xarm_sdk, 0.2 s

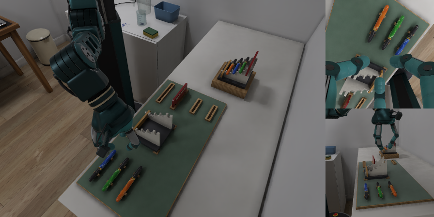R 635 -36 1059, 0 -1 -100, -79 -61 0, 37, tips 0 -27 153, 23 13 152, -23 13 152. Base. Camera 923 -23 1526, -59 22 -77, 35 94 0
arm.set_servo_cartesian([634.9, -36.3, 1059.3, 179.7, -0.4, -52.6])
arm.set_gripper_position(214)
arm.move_thumb(0.0, -27.1, 152.7)
arm.move_index(23.2, 13.4, 152.3)
arm.move_middle(-23.2, 13.4, 152.2)
base.move(0.0, 0.0, 0.0)

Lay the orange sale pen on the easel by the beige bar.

arm.set_servo_cartesian([635.2, -23.5, 1059.2, 180.2, -0.3, -51.7])
arm.set_gripper_position(215)
arm.move_thumb(0.0, -27.2, 152.7)
arm.move_index(22.6, 13.5, 152.3)
arm.move_middle(-23.1, 13.7, 152.1)
base.move(-0.2, 0.0, -0.8)
